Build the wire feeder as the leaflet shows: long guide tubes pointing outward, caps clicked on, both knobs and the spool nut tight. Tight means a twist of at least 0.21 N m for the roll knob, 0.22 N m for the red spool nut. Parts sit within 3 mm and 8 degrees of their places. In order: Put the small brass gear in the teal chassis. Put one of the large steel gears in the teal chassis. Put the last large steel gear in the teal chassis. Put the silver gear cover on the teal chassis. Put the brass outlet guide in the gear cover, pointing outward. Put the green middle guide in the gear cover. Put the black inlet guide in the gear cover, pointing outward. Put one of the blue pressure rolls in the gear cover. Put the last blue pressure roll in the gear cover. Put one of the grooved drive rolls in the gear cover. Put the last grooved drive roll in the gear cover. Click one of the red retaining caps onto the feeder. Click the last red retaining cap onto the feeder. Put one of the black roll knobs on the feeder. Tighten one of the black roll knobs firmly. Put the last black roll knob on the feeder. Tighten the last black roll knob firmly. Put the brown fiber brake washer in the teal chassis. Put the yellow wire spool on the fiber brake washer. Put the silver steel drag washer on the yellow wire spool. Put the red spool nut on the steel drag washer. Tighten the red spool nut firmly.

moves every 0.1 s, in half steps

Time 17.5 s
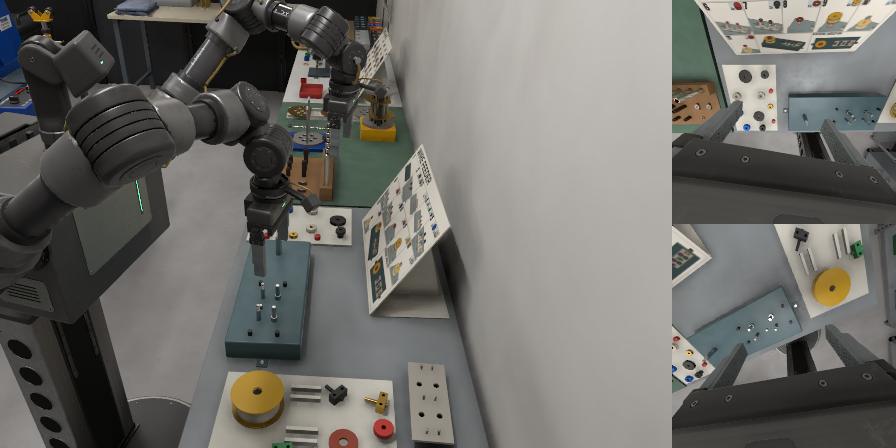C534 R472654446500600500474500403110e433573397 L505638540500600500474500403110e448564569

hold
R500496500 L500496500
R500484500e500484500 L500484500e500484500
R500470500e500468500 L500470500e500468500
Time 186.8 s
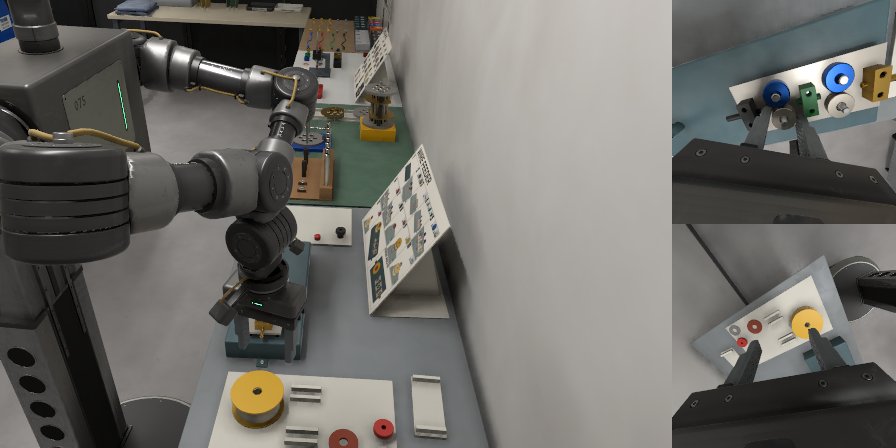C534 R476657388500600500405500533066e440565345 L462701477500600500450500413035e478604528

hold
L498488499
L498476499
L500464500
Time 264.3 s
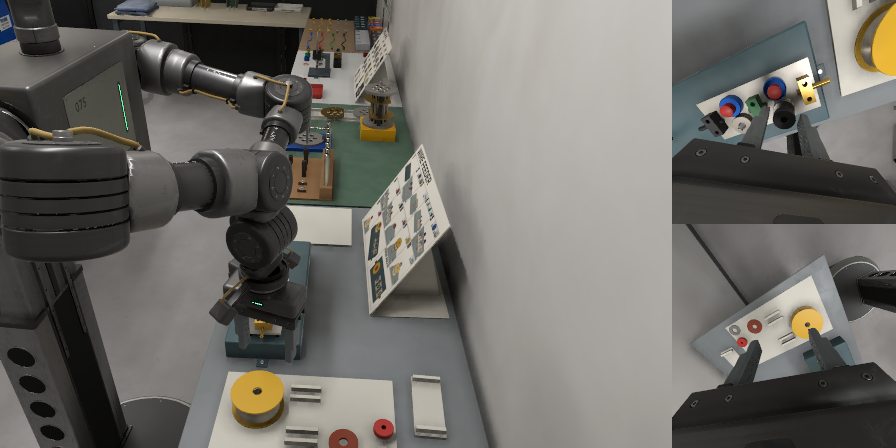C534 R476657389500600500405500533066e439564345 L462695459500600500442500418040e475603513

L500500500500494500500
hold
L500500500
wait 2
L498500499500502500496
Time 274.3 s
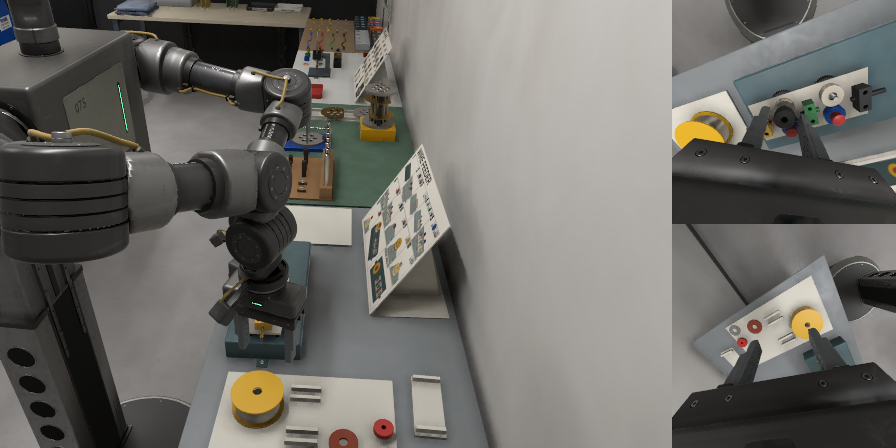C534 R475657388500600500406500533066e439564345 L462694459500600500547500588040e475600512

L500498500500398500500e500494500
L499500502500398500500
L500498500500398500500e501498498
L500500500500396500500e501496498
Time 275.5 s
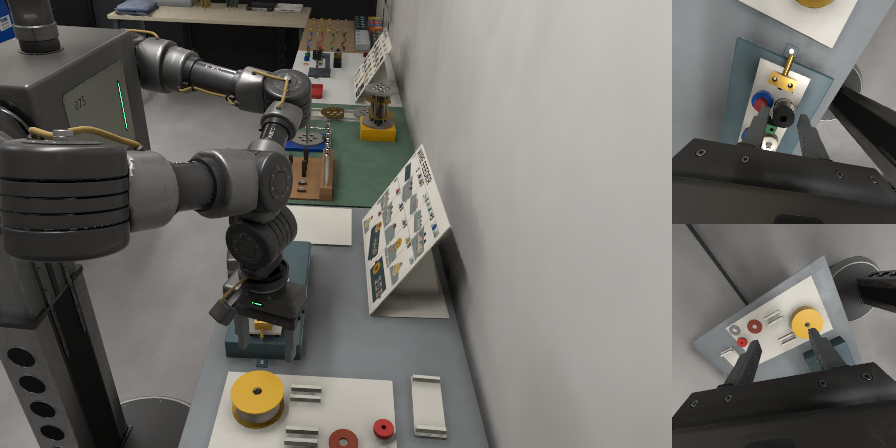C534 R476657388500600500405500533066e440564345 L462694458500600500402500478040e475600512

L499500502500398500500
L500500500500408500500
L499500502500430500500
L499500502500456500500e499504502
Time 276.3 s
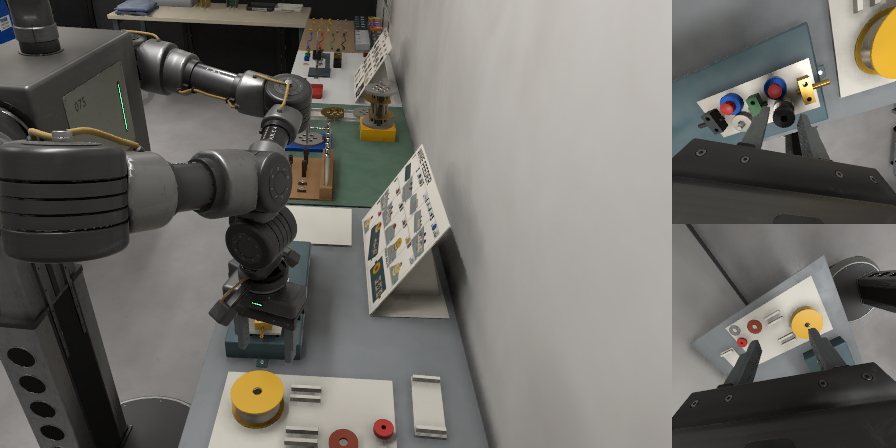C534 R476657388500600500405500533066e439564345 L462694459500600500443500418040e475603513

hold
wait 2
L500502500
hold
L497502501
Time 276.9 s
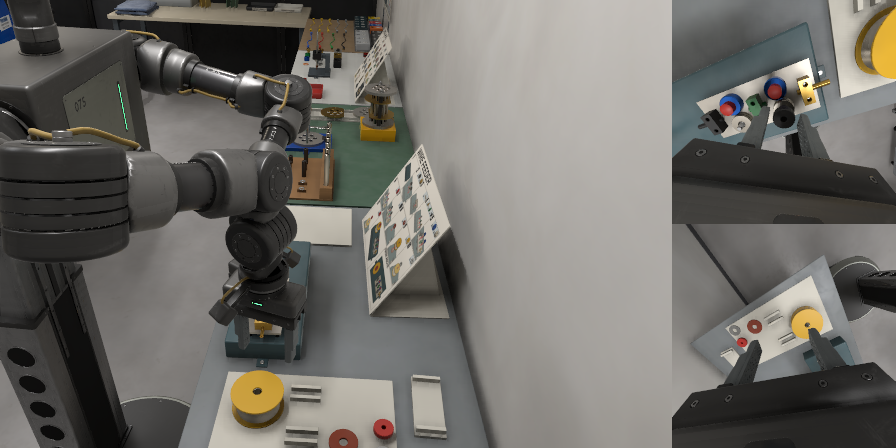C534 R476657388500600500406500533066e439564345 L462695459500600500443500418040e475603513

hold
hold
L500500500500500500496
hold
hold
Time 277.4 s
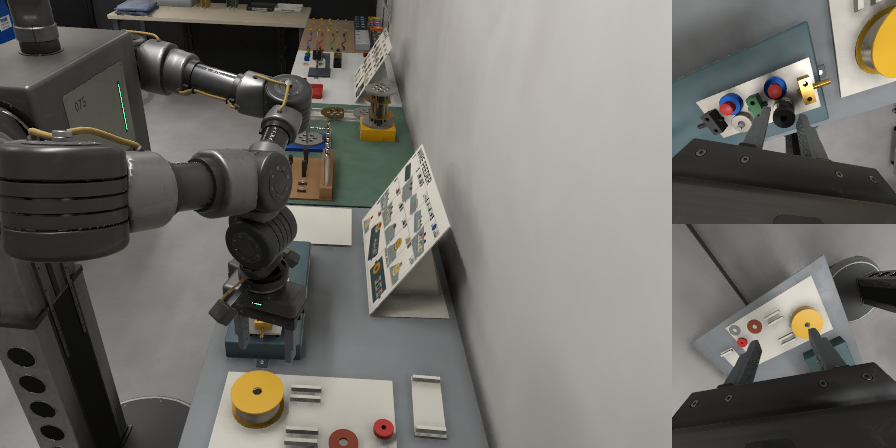C534 R476657388500600500406500533066e439564345 L462695459500600500443500418036e475603513

L500500500500500500496
hold
L500498500500500500496
hold
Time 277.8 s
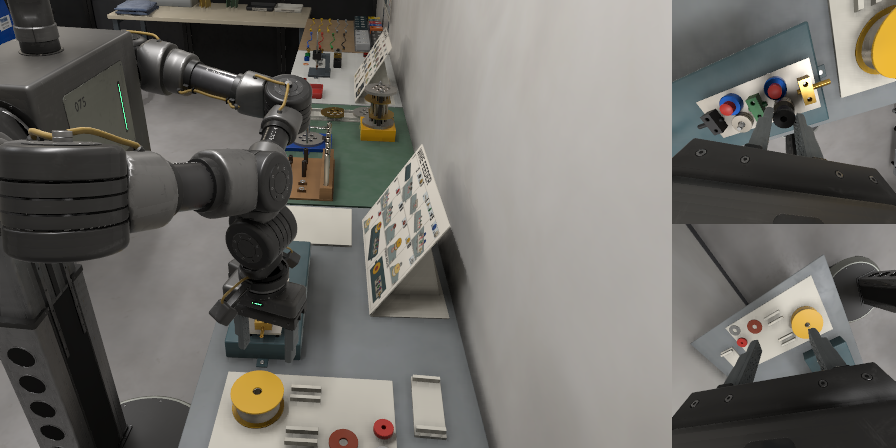C534 R476657388500600500406500533066e439564345 L462695459500600500443500418029e475603513

L500498500500500500496
hold
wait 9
L500498500500514500500
L500498500500532500500
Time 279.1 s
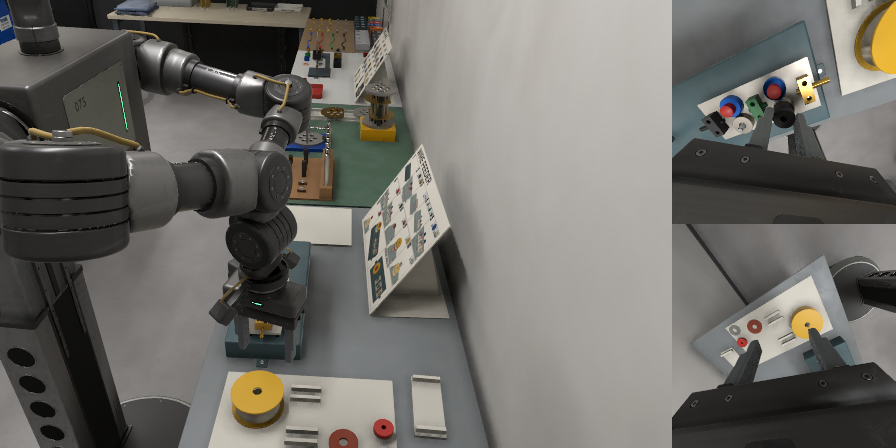C534 R476657388500600500405500533066e439564345 L462695459500600500437500422029e475603513

L500498500500550500500
L500498500500562500500
L500498500500570500500
L500498500500572500500e500480494
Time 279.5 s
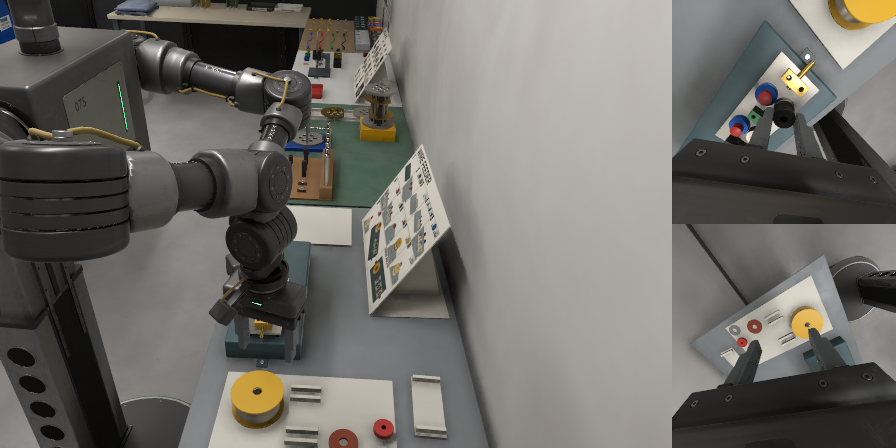C534 R476657388500600500405500533066e439564345 L462695459500600500409500459029e475601512

L500498500500570500500
L500498500500570500500
L498498499500570500500
L498498499500570500500e499476489
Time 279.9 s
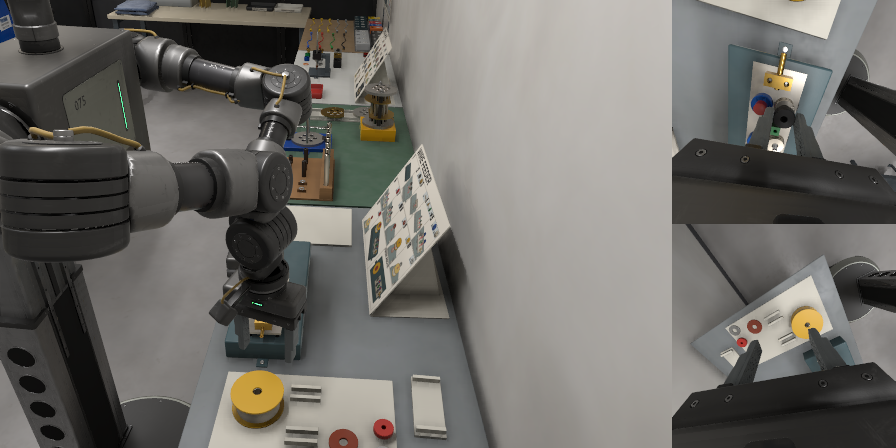C534 R476657388500600500405500533066e440564345 L462695459500600500400500510029e475597511

L498498499500572500500
L498498499500568500500
L498498499500556500500
L498498499500540500500
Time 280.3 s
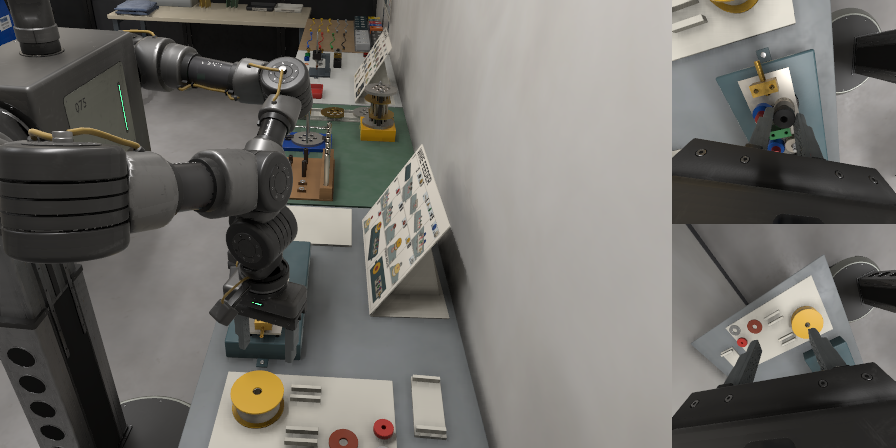C534 R476657388500600500405500533066e439564345 L462695459500600500415500552029e475593509

L498498499500522500500
hold
hold
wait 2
L498498499500530500500
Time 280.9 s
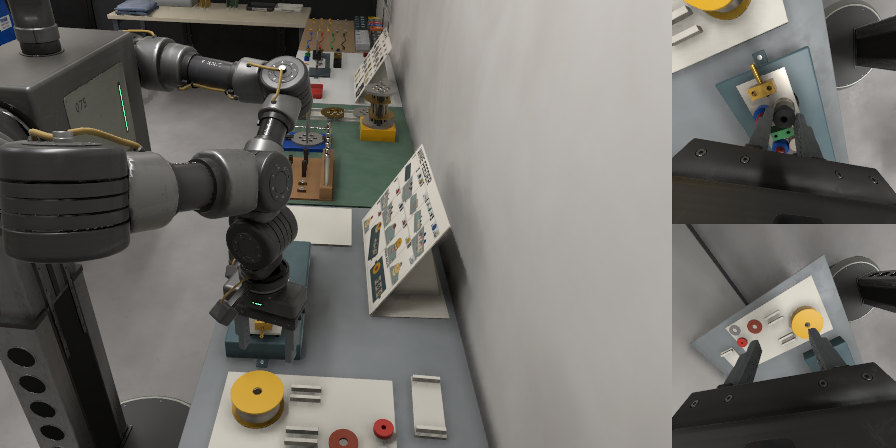C534 R476657388500600500406500533066e439564345 L462695459500600500418500557029e475593509

L498498499500558500500e497482491
L498498499500570500500
L498498499500570500500
L498498499499570502500e502498501
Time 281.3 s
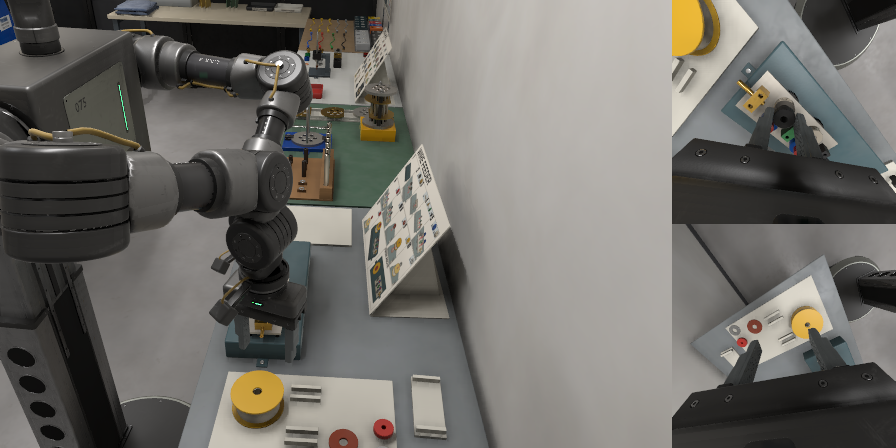C534 R476657388500600500406500533066e439564345 L462695459500600500447500585029e474589507

L498498499499566502500
L497498501500542500500
hold
hold
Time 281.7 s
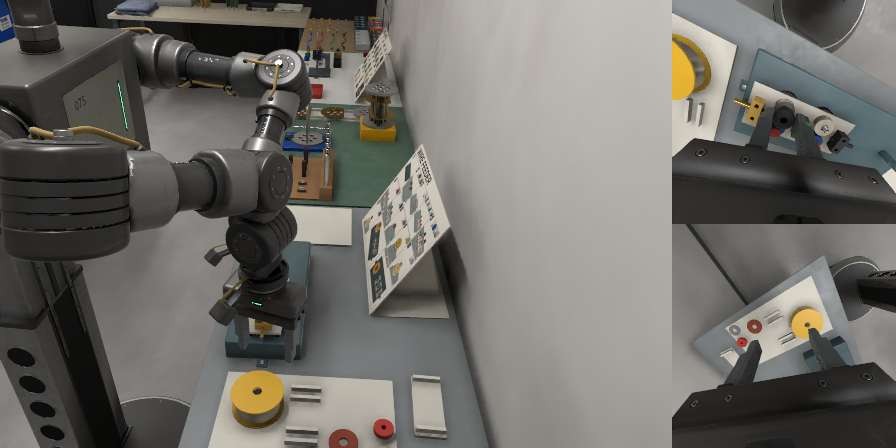C534 R476657388500600500405500533066e440564345 L462695459500600500483500599029e474589507

hold
hold
L500498500500528500500e502500501
L500498500500558500500e503508505
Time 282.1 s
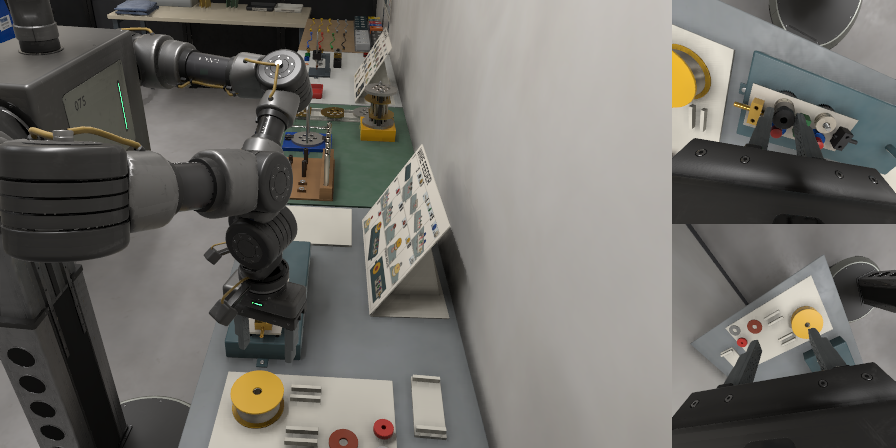C534 R476657388500600500406500533066e440564345 L462695459500600500497500600029e474589507

L500498500500570500500
L500500500500572500500
L500500500500572500500e501498498
L500500500500566500500e503508505
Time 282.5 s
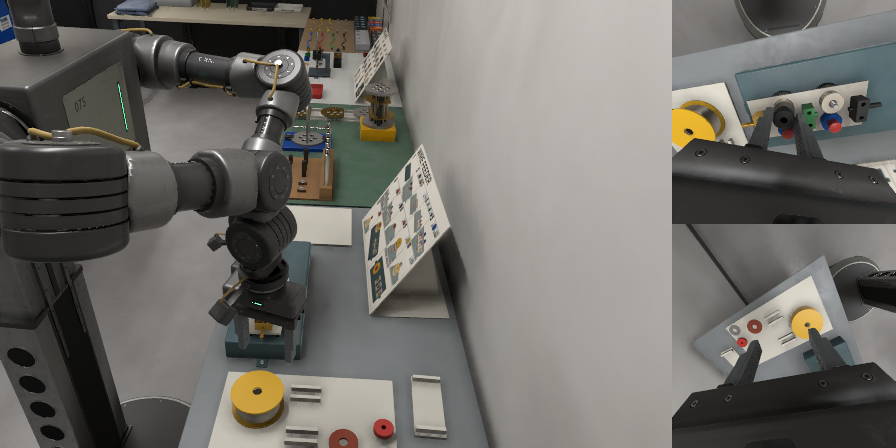C534 R475656388500600500406500533066e439564345 L462695459500600500547500588029e474589506

L500500500498540499500
L500500500498516499500
L500500500500504500500
hold
hold
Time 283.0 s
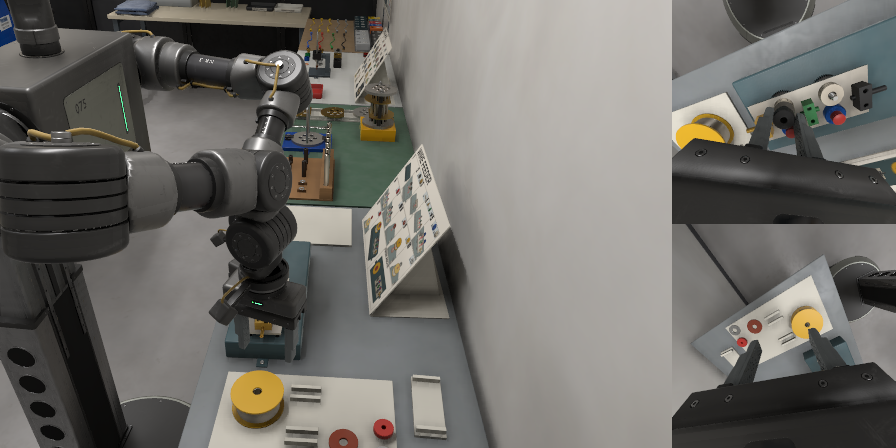C534 R476656388500600500406500533066e439565345 L462695459500600500557500582029e474590507

hold
hold
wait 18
L500500500500504500500
L500500500500520500500
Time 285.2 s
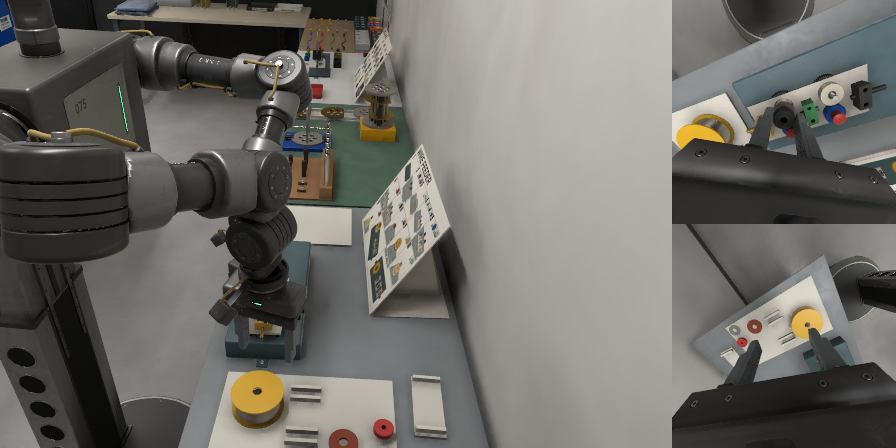C534 R476657388500600500406500533066e439565345 L462695459500600500559500581029e474590507

L501500498500538500500
L500498500500546500500
L500498500500544500500e503508505
L498498499500528500500
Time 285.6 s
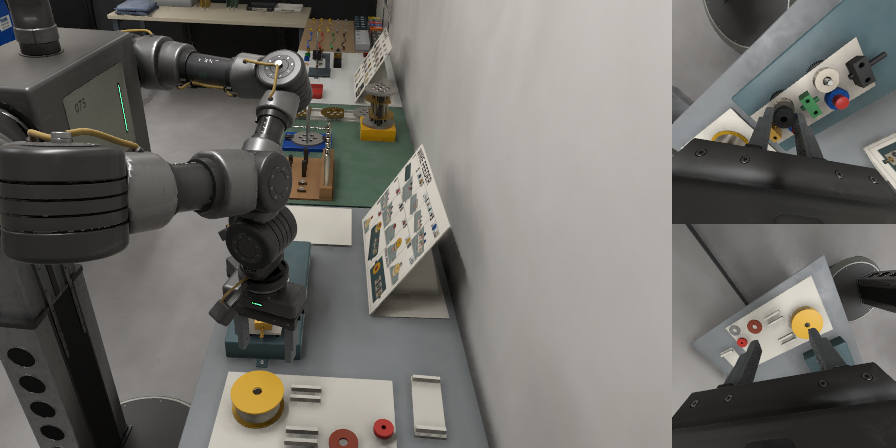C534 R476656388500600500406500533066e439564345 L462695459500600500580500559029e474589507

L500500500500512500500
hold
hold
hold
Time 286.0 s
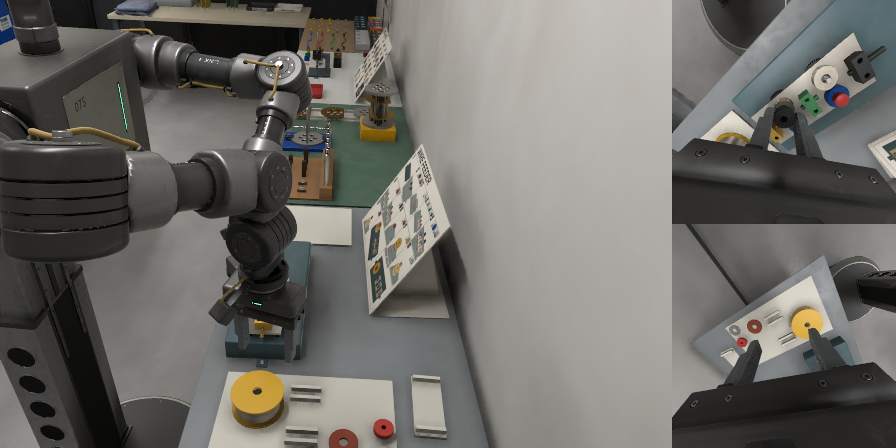C534 R475657388500600500405500533066e439564345 L462695459500600500582500557029e474590507

hold
hold
hold
hold
hold
L497502501
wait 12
L497502501500512500504
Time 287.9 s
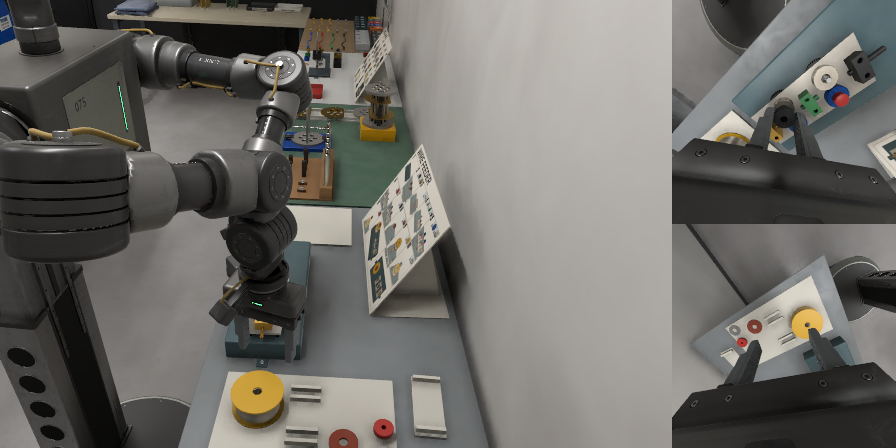C534 R476657388500600500406500533066e439564345 L462695459500600500582500557029e474590507

L497502501500522500500
L498502499500516500500
L500502500499508502500
hold
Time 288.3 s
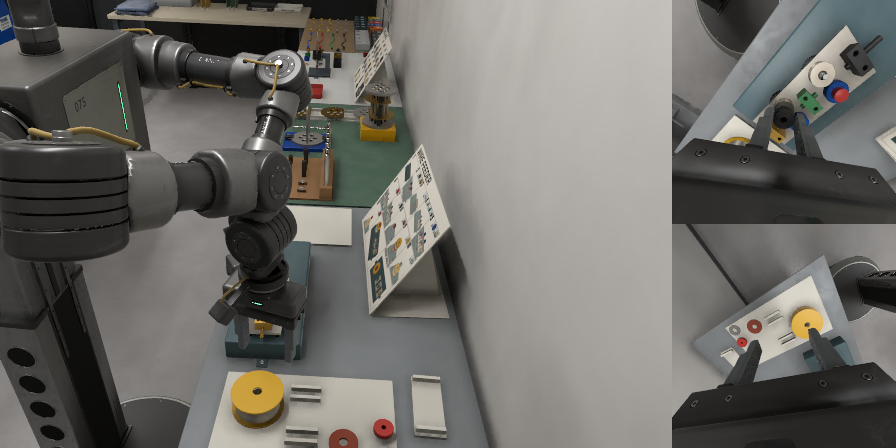C534 R475656389500600500405500533066e439564345 L462695459500600500587500549029e474589507

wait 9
L500502500500500500500
hold
hold
hold
L500502500500500500490
hold
hold
hold
hold
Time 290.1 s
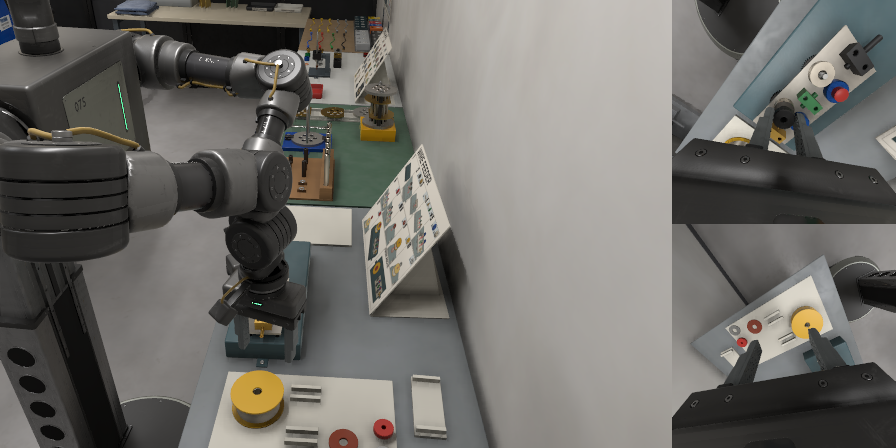C534 R475656388500600500405500533066e439564345 L462695459500600500587500548028e474589507

L500502500500512500500
L500502500500522500500
L498502499500518500500
hold
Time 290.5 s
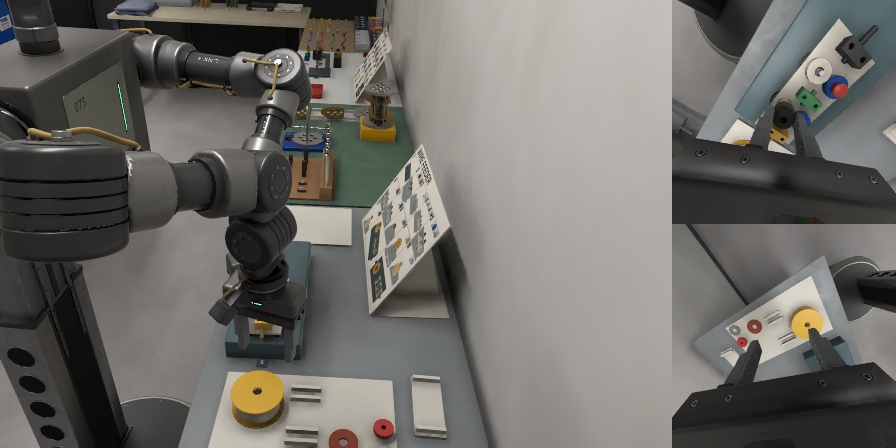C534 R475656388500600500405500533066e439564345 L462695459500600500591500540028e474589506

hold
hold
hold
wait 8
L498502499500514500500
